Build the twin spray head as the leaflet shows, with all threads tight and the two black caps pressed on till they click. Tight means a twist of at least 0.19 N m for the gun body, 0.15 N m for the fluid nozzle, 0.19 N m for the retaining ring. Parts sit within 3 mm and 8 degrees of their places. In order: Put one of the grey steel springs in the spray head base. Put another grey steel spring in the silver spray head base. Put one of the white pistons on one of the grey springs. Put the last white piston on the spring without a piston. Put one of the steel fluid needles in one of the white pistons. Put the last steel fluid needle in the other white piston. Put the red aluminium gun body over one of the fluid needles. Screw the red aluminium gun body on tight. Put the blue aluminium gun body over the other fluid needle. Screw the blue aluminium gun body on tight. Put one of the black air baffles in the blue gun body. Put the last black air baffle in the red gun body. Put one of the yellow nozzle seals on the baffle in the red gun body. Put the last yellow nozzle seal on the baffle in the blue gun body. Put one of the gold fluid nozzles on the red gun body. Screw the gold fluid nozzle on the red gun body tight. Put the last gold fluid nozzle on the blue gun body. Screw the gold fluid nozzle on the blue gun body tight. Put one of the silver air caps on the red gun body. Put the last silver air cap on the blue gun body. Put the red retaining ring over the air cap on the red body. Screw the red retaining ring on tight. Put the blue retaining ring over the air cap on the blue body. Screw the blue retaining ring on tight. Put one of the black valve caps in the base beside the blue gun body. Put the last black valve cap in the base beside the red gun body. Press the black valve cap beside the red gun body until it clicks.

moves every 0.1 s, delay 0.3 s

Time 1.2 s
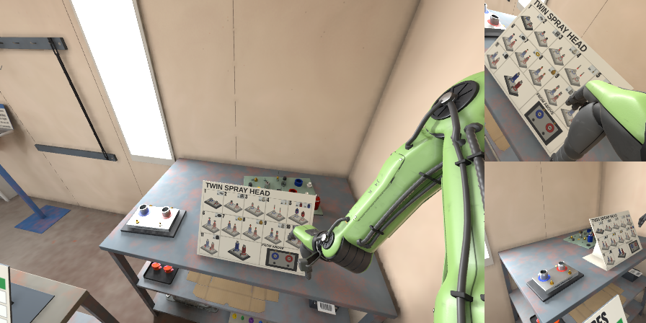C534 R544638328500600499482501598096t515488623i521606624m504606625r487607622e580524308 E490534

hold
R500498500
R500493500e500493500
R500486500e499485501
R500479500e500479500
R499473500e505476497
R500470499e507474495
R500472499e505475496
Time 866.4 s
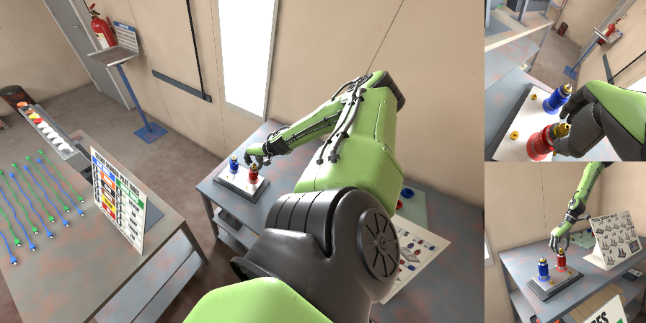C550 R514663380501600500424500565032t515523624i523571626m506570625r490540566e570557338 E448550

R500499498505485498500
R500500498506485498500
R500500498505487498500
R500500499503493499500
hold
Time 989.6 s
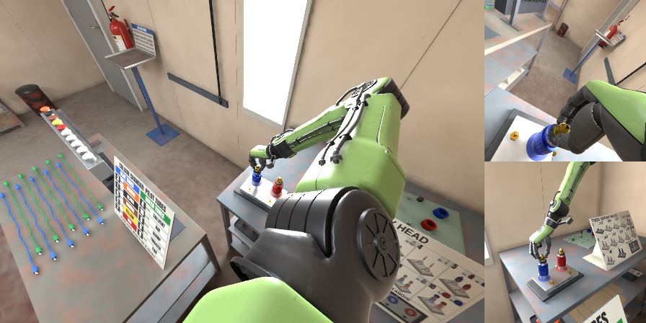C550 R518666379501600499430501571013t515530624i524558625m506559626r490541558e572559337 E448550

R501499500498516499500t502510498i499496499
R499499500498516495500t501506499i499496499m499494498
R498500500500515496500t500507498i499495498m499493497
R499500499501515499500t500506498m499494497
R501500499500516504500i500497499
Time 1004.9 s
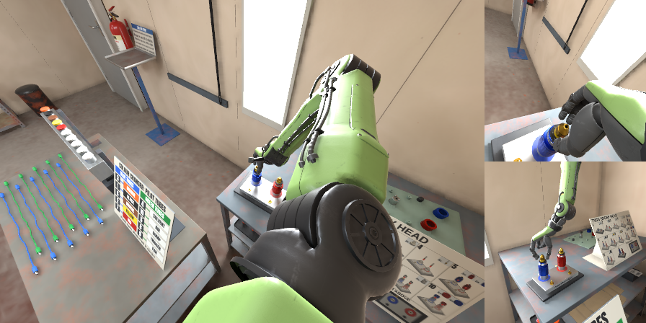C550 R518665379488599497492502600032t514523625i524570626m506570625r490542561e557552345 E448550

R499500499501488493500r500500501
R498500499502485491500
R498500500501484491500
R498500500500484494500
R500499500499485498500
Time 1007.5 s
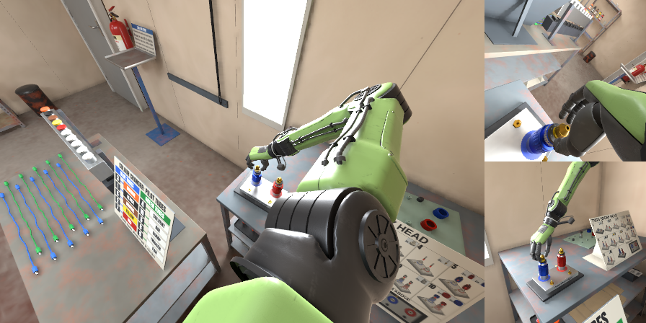C550 R518665378502599511407498536032t514523625i524570626m506571625r490541566e574561335 E448550

Rt500505500i500494500m500495500
Rt500502500i500494500m500495500
Rt500500499i500494500m500495500
Ri500494500m500495500
Rt500503499i499498499m500499499
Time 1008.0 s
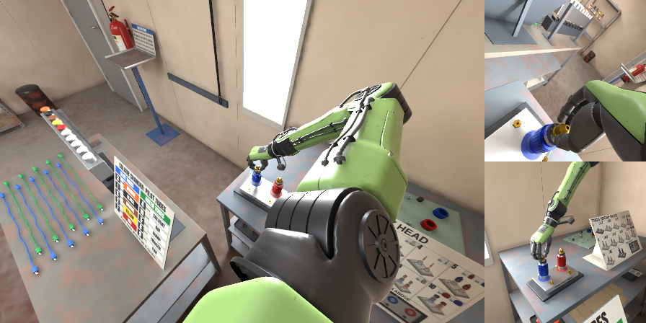C550 R518665378502599511407498536018t515529625i524562626m506563626r490541566e574561335 E448550

Rt500509499i499497499m500498499r500500499
Rt501513497i499496498m500497498r500500497
Rt501513497
Ri499494498m499495498r500500497
R499500500498503500500r500500497
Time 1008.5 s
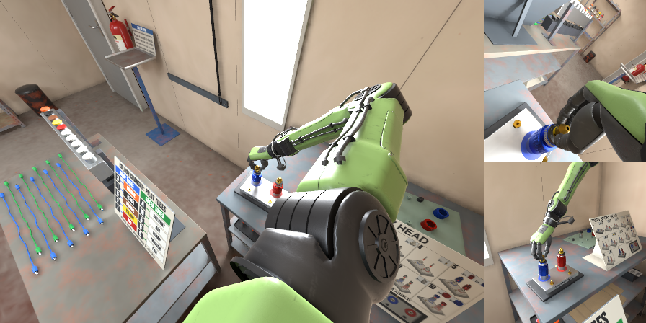C550 R518665378502599511407498536014t515530625i524558626m506560625r490541565e574561335 E448550

R499500501496509501500
R500500501495514502500r500500497
R500500501495515502500
R500500501495515502500r500501497
R500501501495515502500
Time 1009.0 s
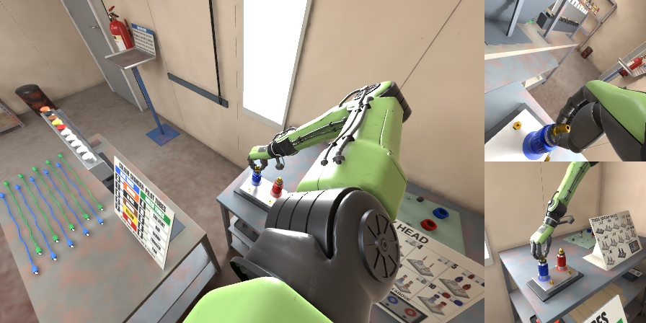C550 R518665378502600508410499544013t515531624i524557626m506560625r490541560e574561335 E448550

R500501501497516501500t502508498i499496499m501497499r500501498
R500501500499516499500t503508498r500501499
R499501500499515499500r500501500
R500501500499515501500t503509498i498495498m500495498
R500500500499515502500t503510498
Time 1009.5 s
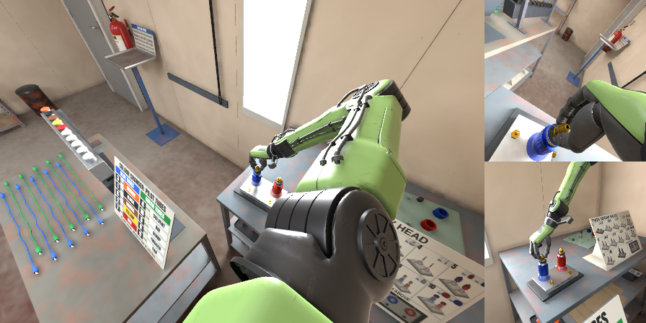C550 R518666379500600500426500567013t514531624i525558626m506560625r490542557e573560336 E448550

R501499500499516503500t504512497r500500499
R501499500498516501500i499495498
R500499500498515497500t504510497
R499499500499515495500t502508498m499496499
R498500500501515497500t502507498r500500501
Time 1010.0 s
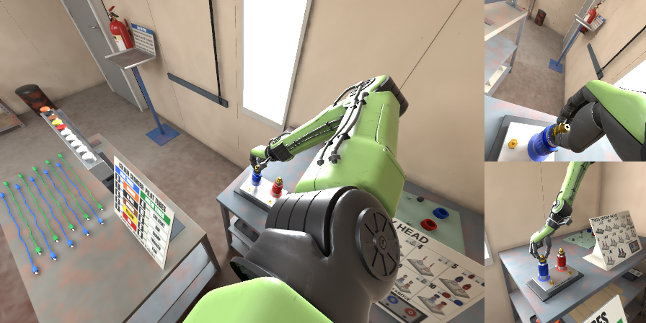C550 R518665379498600498448500585013t514531624i524558626m507560625r490543556e571559337 E448550

R499500500501515501500i498495498
R501500500500515506500t502509498
R502500500499516508500
R502500500499516509500
R501500500499512507500
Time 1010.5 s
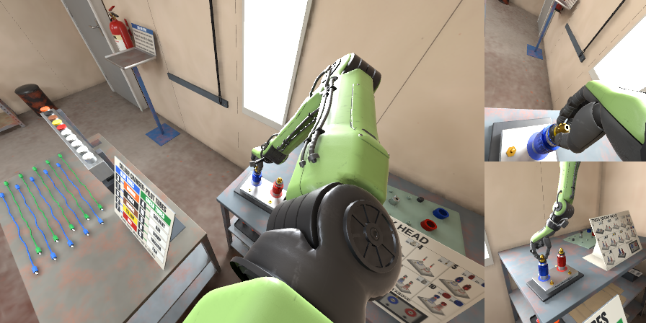C550 R518666379500600498472502596013t515531625i524558625m506560625r490543557e558551345 E448550

R500500500499506504500
R500500500t501504499i500497499m500498499
Rt501500500i500501500m500499500
Rt500499500i500502500m500502500
Rt500498500i500503500m500503500
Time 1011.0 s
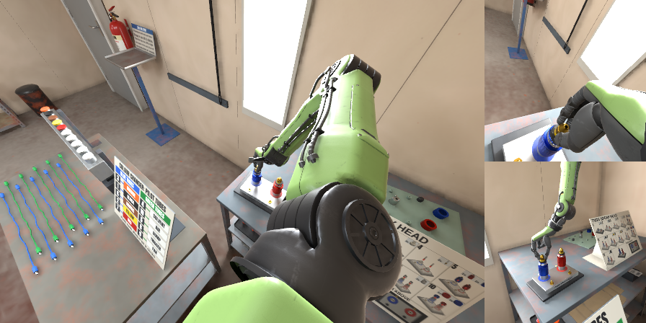C550 R518666379488599497492502600013t515531625i523558625m506560625r490543557e558552345 E448550

Rt500497500i500504500m500504500
Rt500493500i500509500m500508500r500499502
Rt500494500i500508500m500508500r500499505
Rt500497500i500506500r500499505
Rr500499505
Rr500499504
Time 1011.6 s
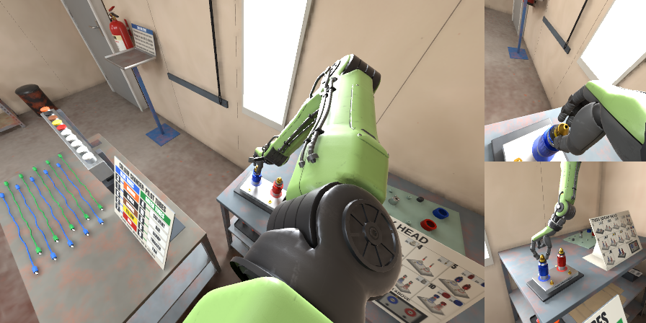C550 R518666379488599497491502600027t515525625i524566625m506567625r490542558e558552345 E448550

R499500500501497498500r500499503
R499500499501491494500
R498500499502486492500r500500501
R498500499502484491500
R498500500501484493500
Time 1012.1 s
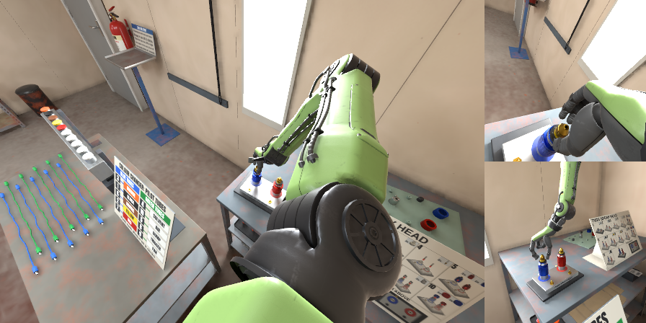C550 R518665379490599497488502599032t515523625i524570625m506571625r490540565e557552345 E448550

R499500500499485496500
R501499500499485500500
R502498499500484504500
R501500499501484505500
R500501498502485502500
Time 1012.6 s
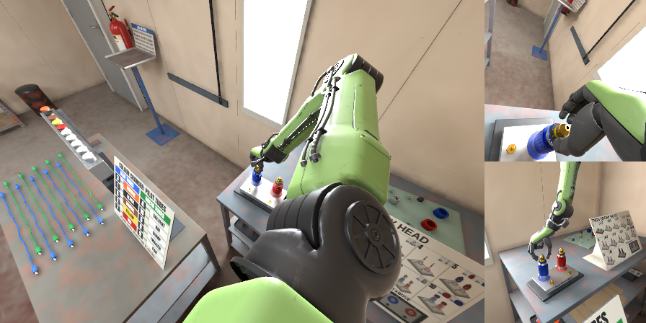C550 R518665379502600497462503592032t515523625i524570625m506571625r490540566e559552344 E448550

R498501499502485498500
R497500500501485498500
R498500500500484499500
R501500500500485500500
R502499499501485500500
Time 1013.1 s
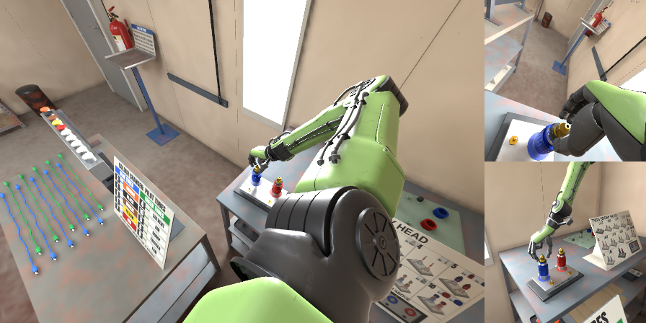C550 R517665379500600499438501578032t515523625i524570625m506571625r490540566e571559337 E448550

R501499499502485500500
R500499499504485499500
R499500499505485499500
R499500499505484498500
R500500499506484498500
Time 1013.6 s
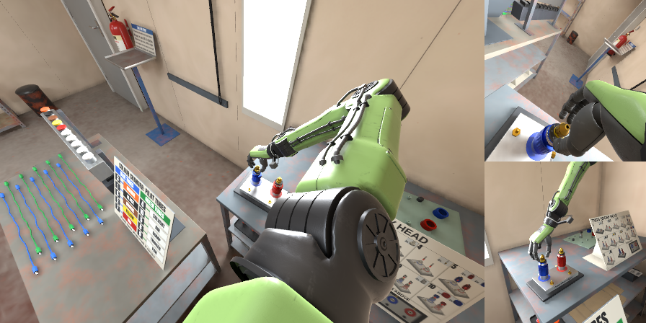C550 R518666379501600501420500560032t515523625i524570625m506571625r490540566e572560336 E448550

R500500499505488498500
hold
hold
R500499499500500500500
hold
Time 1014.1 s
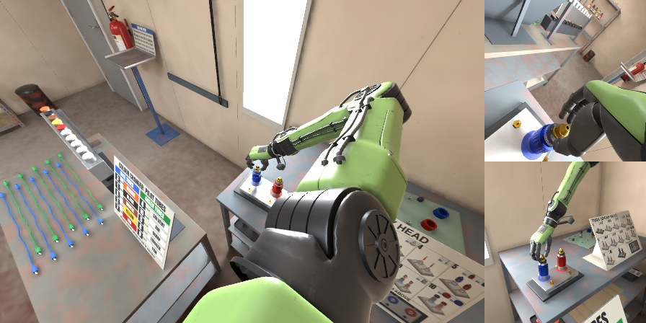C550 R518665379502599511407498537032t515523625i524570625m506571625r490540566e574561335 E448550

hold
R500500500t500507500i500495500m501495500
hold
Rt500507500i500495500m500495500
Rt500506500i500495500m500495500
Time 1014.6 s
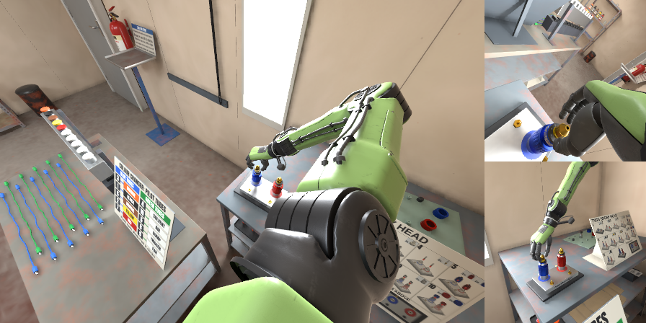C550 R518665378503599511407498536032t515523625i524570625m506571625r490540566e574561335 E448550

Rt500501499i500495500m500495500
Ri500495500m500495500
Ri500495500m500495500
Ri500494500m500499500
Ri500496500
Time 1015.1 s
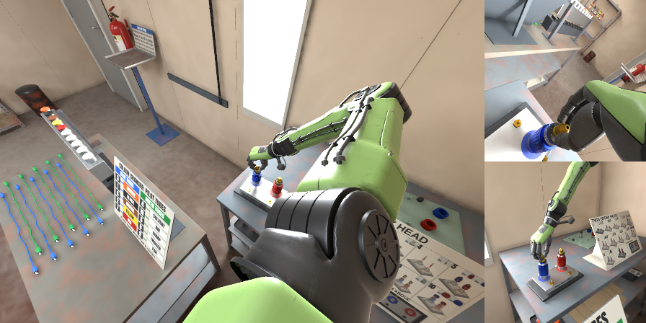C550 R518665378503599511407498536017t515530625i524561626m507562625r490540566e574561335 E448550

Rt501505499i499499499m500497499
R500500500499503501500t501509498i499498498m500495498r500500497
R500501501496509501500t501508498
R500500501494514502500i499496499r500500497
R500500501494515502500r500500497
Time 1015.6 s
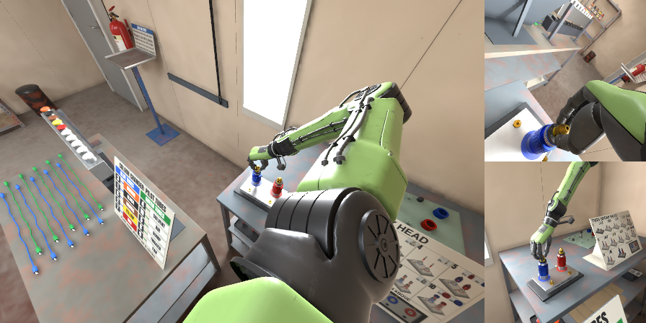C550 R518665378503599511407498537015t515529624i524558626m507560626r490540566e574561335 E448550

R500500501495515502500
R500501501496515501500t501508499r500500497
R500501501497516501500
R500501500499516500500
R500500500500516499500t501509498m499496499r500501498
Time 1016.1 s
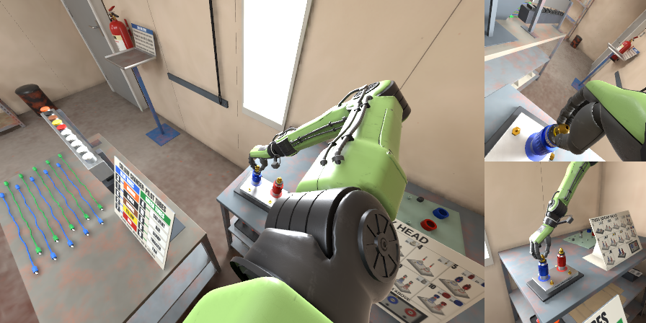C550 R518665379501600502419500558014t515530624i523558626m507559625r490540561e573560336 E448550

R501500500500515500500t502510497
R501500500499515502500t502511497i500496499m499495499r500501498
R501500500498515503500m500495498r500501499
R501499500498516501500i499495498r500501499
R500499500498516497500r500501499
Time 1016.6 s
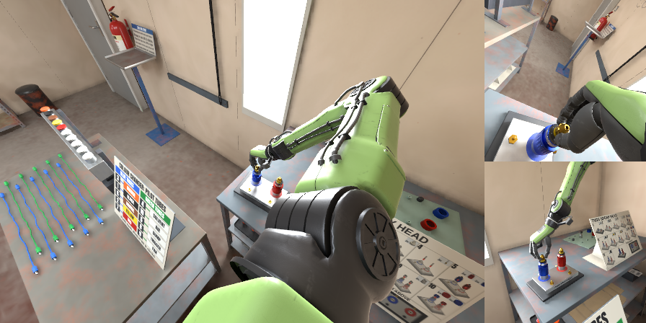C550 R518666379500600499438501578013t515530624i523558626m506559625r490541557e572559337 E448550

R499500500499515495500
R498501500501515497500t500507498
R499500499501516501500t500506498i499496498m500496498
R501500500500516506500t501508498i499496499m500496499r500500501
R502500500499515508500
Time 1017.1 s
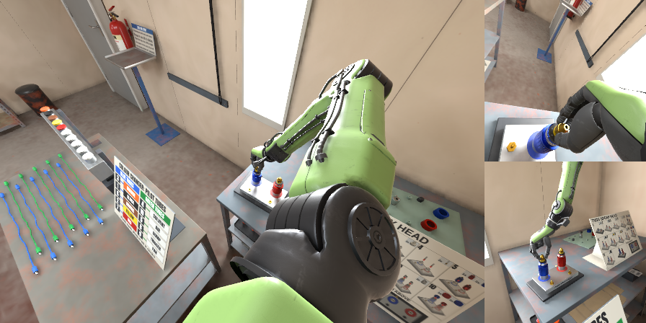C550 R518665379502600497462503592013t515531624i524558625m506559625r490543556e563553342 E448550

R502500499498515509500t502509498
R501500499499512507500r500500499
hold
Rt501504499i500498499m500497499
R500500500500500500500t500500499i500500499m500499500r500500501
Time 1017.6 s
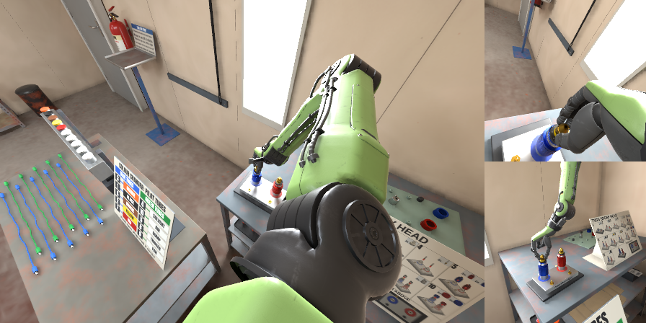C550 R518665379489599497489502599013t515531624i524558626m507560626r490543557e558552345 E448550

Rt500498500i500502500m500502500
Rt500498500i500503500m500503500
Rt500497500i500504500m500504500
Rt500493500i500510500m500509500r500499502
Rt500495500r500499505
Rr500499505
Rt501500500r500499505
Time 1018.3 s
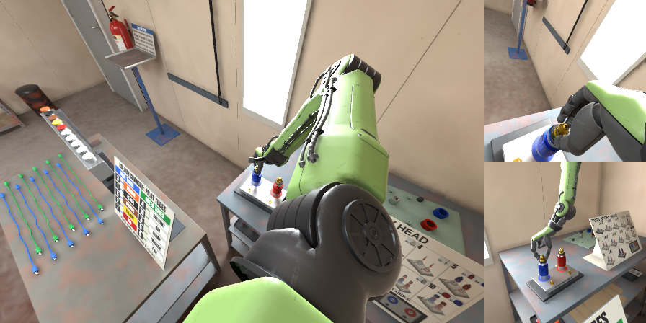C550 R518665379488599497491502600021t514527624i524562625m507564626r490543557e558552345 E448550

Rr500499504
R499500499500497498500r500499503
R498500499501491495500
R498500499501486492500r500500501
R498500500502484491500
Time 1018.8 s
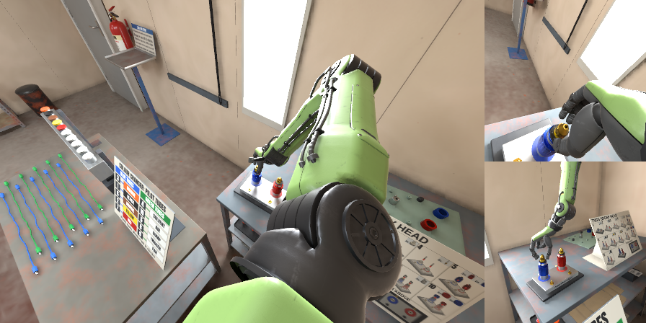C550 R518665379488599497491502600032t515523624i524570625m507570626r490541564e558552345 E448550

R499500500501484493500
R499499500499485496500
R501499500499485500500
R501499500500485504500
R501500499502484505500
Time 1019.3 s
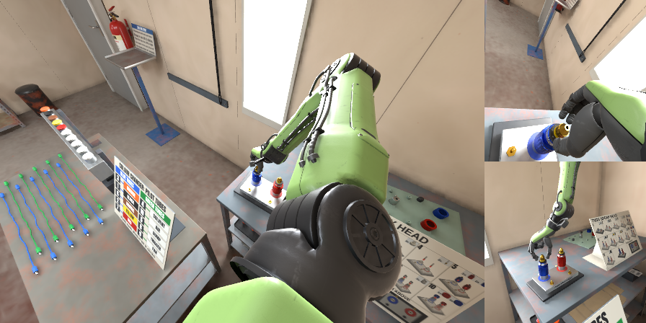C550 R518665379501600497467503594032t515523624i524570625m507570626r490541566e557551345 E448550

R500501498502484502500
R499501499502485498500
R497501500501485497500
R498500501501485499500
R500500501500485501500
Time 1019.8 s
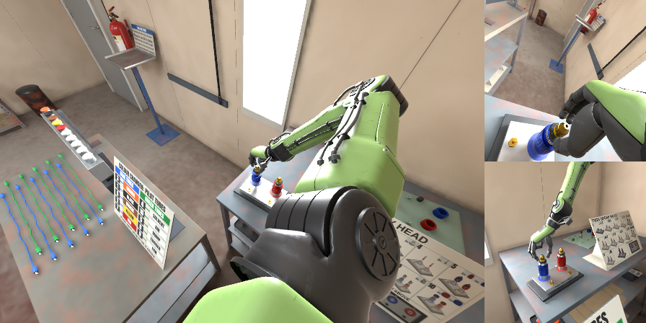C550 R518666379499600499442501581032t515523624i524570625m507570626r490541566e571559337 E448550

R501499499500485501500
R501499498502484500500
R500499499504484499500
R499500499505485498500
R499500499505485498500
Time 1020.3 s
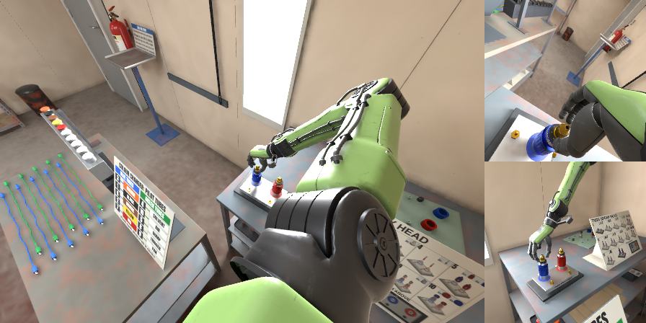C550 R517665379500600500422500563032t515523624i524570625m507570626r490541566e572560336 E448550

R499500498506485498500
R500499498505488498500
hold
hold
R500500500500500500500
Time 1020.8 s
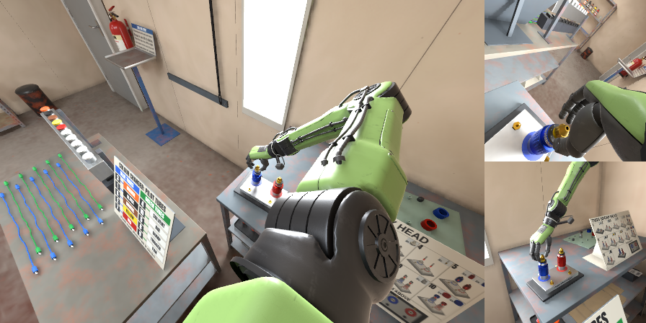C550 R517665378502599510408498539032t515523624i524570625m507570626r490541566e574561335 E448550

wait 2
Rt500505500i500495500m500494499
hold
Ri500494500m500494500
Rt500504500i500494500m500495500
Ri500494500m500495500
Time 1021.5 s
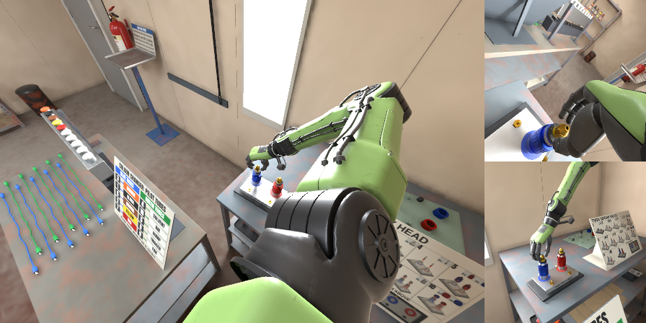C550 R518665378503599511407498536030t515524624i524569626m507569626r490541566e574561335 E448550

Rt500499500i500494500m500495500
Ri500494500m500495500
Ri500494500m500500499
Rt500505499i499498499m500498499
Rt500510498i499497498m499496498r500500498
